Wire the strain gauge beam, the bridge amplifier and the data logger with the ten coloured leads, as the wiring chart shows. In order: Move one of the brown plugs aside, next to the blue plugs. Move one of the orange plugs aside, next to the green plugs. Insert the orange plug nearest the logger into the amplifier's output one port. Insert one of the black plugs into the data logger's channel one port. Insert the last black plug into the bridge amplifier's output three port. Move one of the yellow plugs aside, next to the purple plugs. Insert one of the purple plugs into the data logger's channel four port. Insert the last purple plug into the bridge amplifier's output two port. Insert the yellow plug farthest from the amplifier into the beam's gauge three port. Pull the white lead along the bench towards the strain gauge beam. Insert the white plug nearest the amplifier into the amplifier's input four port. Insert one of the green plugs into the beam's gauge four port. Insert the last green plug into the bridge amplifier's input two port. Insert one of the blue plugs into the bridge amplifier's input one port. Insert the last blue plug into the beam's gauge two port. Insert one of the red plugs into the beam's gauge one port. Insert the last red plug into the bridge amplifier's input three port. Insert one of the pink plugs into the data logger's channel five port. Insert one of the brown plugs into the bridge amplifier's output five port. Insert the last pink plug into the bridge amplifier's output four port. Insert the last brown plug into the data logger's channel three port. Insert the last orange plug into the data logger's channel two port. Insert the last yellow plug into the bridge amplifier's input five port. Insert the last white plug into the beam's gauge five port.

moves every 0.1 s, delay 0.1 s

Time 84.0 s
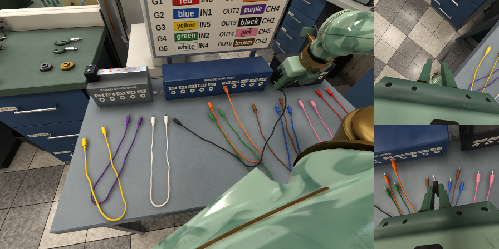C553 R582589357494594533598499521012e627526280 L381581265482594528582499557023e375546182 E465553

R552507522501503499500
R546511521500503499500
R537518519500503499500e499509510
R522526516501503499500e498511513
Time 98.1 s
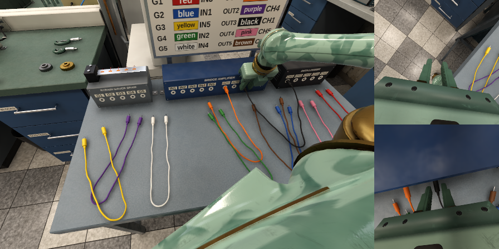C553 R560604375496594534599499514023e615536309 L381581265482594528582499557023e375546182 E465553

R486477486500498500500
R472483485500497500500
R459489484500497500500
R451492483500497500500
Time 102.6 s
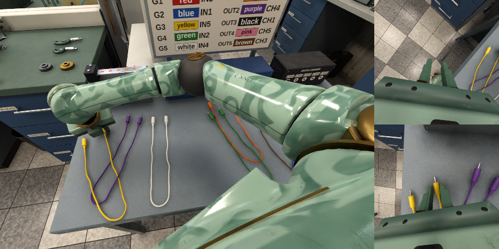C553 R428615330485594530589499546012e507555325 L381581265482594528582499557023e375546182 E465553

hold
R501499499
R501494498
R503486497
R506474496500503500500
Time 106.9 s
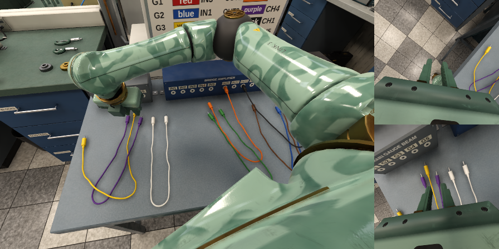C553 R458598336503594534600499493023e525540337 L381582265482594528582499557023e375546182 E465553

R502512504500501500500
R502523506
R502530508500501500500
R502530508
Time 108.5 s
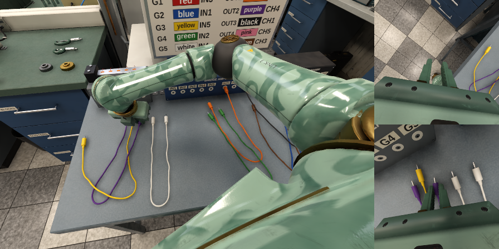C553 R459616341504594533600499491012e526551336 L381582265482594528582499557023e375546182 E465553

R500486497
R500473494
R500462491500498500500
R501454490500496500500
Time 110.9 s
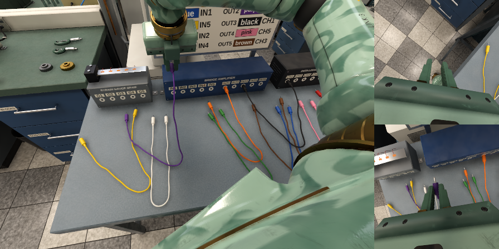C553 R493566350496594534599499514012e567526340 L381581265482594528582499557023e376546182 E465553

R555506495
R556507495
R557508496
R558508498
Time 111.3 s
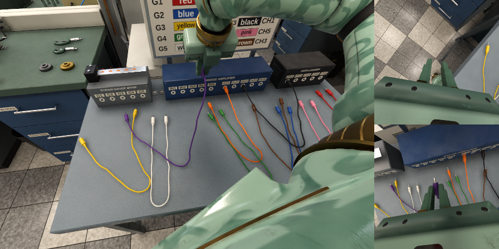C553 R516569348495594534599500514012e589530332 L381581265482594528582499557023e375546182 E465553

R560508499
R559508500
R557508501
R556509503499500499500
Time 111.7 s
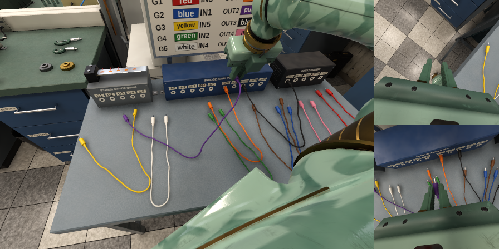C553 R540572348495594534599500514012e612534313 L381581265482594528582499557023e375546182 E465553

R556508504e529510447
R556508505e522511449
R555509506e516514454
R554510508e511512460
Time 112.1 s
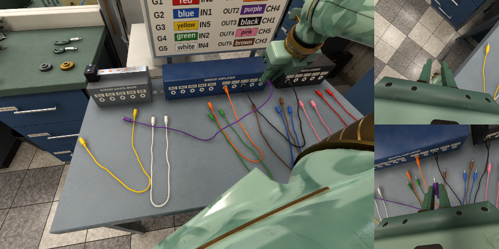C553 R564576349496594533599500515012e625538290 L381581265482594528582499557023e375546182 E465553

R554510510e506512468
R554510513e504513475
R553509516e501514484
R553510519e500511493
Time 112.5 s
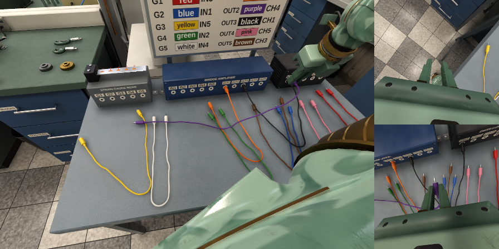C553 R585580353496594533599500515012e629544275 L381581265482594528582499557023e375546182 E465553

R552512521e500508499
R550511522e498506504
R550511522e498506508
R551510522e497505513
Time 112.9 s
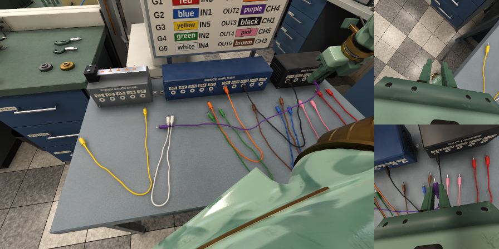C553 R610586362495595532599500515012e628548274 L381581265482594528582499557023e375546182 E465553

R551511522e496505517
R545515522e495504521
R537522521e494504521
R522528518e495502517
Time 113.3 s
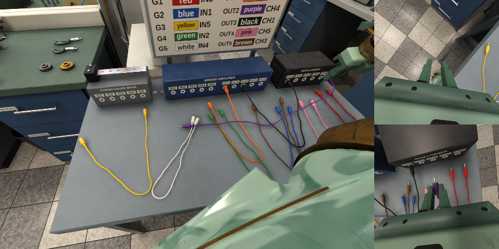C553 R631592371495595532599500515012e627550281 L381581265482594528582499557023e375546182 E465553

R509532515e495504514
R500527515500500499500e494504515
R497518516
R497509514
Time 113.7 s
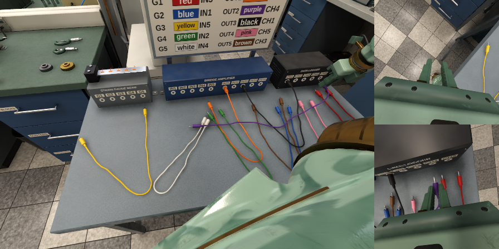C553 R637605378496595532599500514012e624552288 L381582265482594528582499557023e375546182 E465553

R498502511
R499499506
hold
hold
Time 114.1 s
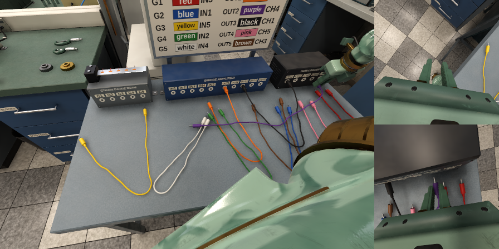C553 R636608383496595532599499515012e623551293 L381582265482594528582499557023e375546182 E465553

R500499500
hold
hold
R500499500
hold
R500499500
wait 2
R500499502
R500499506
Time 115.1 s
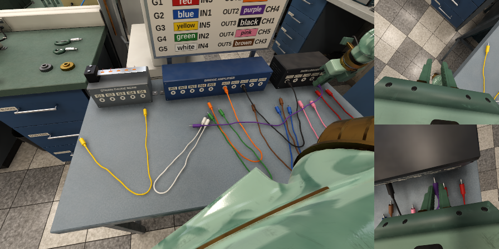C553 R636607383496595532599499514012e622551293 L381582265482594528582499557023e375546182 E465553

R499499509
R499499512
R498500513
R497499514
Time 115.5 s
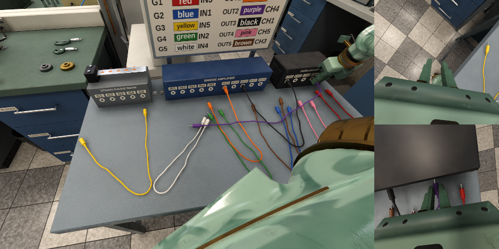C553 R636607387496595532599499515012e621549297 L381582265482594528582499557023e375546182 E465553

R498498510
hold
R499499501
R500499497
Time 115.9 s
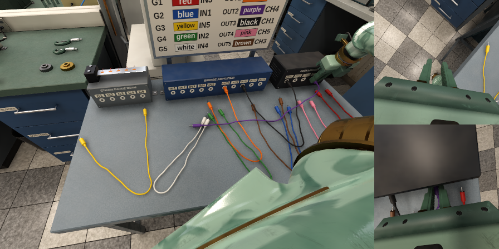C553 R635607389496595531599499515012e619547301 L381582265482594528582499557023e375546182 E465553

hold
hold
R499499498500500500500
hold
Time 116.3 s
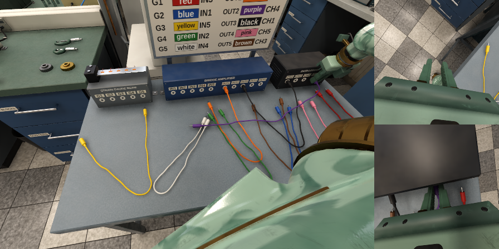C553 R636607388496595532599499514012e620548299 L381582265482594528582499557023e375546182 E465553

hold
R499499498500500500514
R500499498500500500511
R500499498
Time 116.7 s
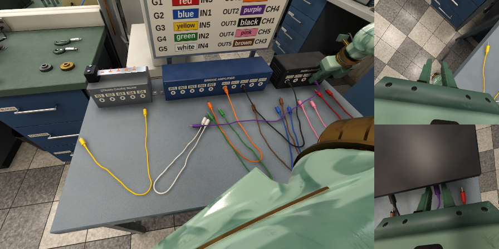C553 R635607388497594533599499514024e620548299 L381582265482594528582499557023e375546182 E465553

hold
R500499499
R501493497
R500487495500499500500
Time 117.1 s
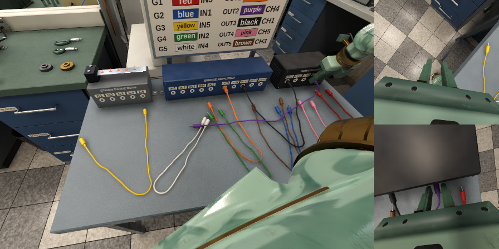C553 R635607388497595532599499514023e621548298 L381582265482594528582499557023e375546182 E465553

R496480492500497500500
R491476489500495500500e505506489
R478481486500491500500
R465490485500487500500
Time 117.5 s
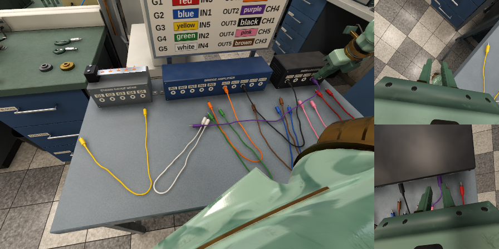C553 R633598384495594533598499519023e622549294 L381581265482594528582499557023e375546182 E465553

R454493484499484501500
R447493482499482501500e503505489
R444494481500481501500e502506491
R443494480500481501500e502501493
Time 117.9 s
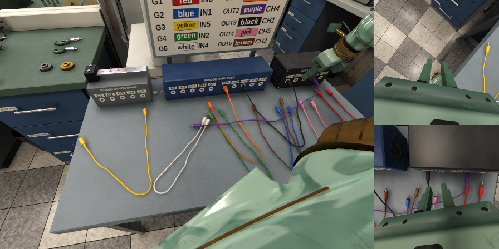C553 R613595377488594531591498542023e625551288 L381581265482594528582499557023e375546182 E465553

R443494479499480500500e501499497
R444494479499480501500e500499501
R442494480500481501500e499497505
R441495480500481501500e498495509
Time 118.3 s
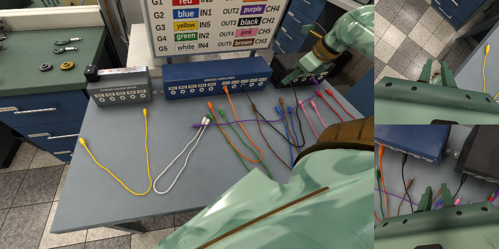C553 R588592369480594526576498565023e625551286 L381581265482594528582499557023e375546182 E465553

R442497479499481501500e497493513
R442499477499480501500e495493517
R443499478499480501500e495493518
R444499478500481501500e492490523
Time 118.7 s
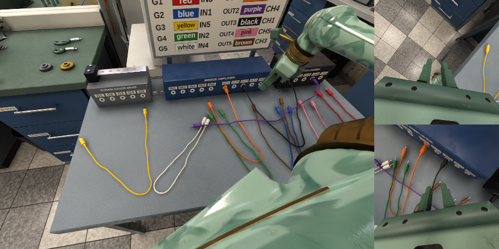C553 R564591360474594519555498584023e624549291 L381581265482594528582499557023e375546182 E465553

R445501478500481501500e490487526
R446505477499481501500e485488530
R445506475499481501500
R447506473500481501500
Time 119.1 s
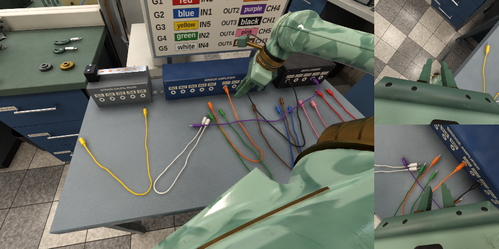C553 R540592351469594511530498595023e619544302 L381581265482594528582499557023e375546182 E465553

R451507474500482501500
R457508477499484501500
R465509480499487501500
R474509484500489501500
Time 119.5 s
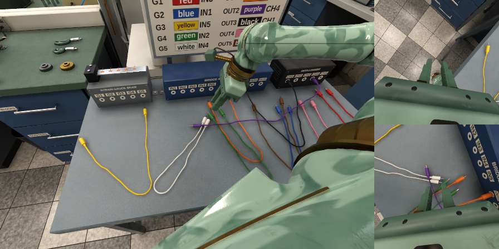C553 R520595340467594503506499600023e610536316 L381581265482594528582499557023e375546182 E465553

R484506489500493501500
R491504493500496501500
R496502496
R498500498500499500500
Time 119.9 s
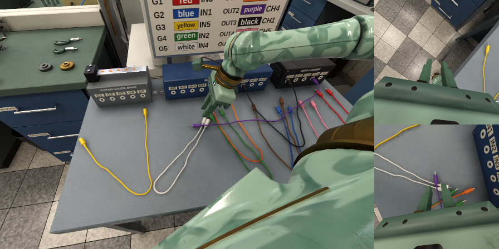C553 R514598336466594500496499600023e603533322 L381581265482594528582499557023e375546182 E465553

hold
R500500500
hold
hold
hold
